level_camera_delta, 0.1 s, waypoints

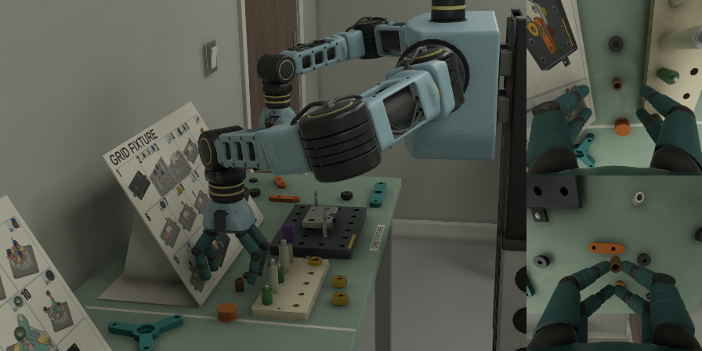R 15 507 1708, 0 100 0, -97 -1 24, 10, tips 19 -11 131, 19 15 131, -19 6 128, -19 -6 128. L -79 549 1202, 1 100 0, 95 0 -31, 66, tips 19 41 131, 19 -41 131, -19 -41 131, -19 41 131. Base. Camera 596, -1 30 95, 100 5 0

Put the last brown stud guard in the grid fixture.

R558477380499501499490t500508497i500488495m500495498r500504498 L500500499499499500501t500501500i500500500m500499500r500501500 B500500500
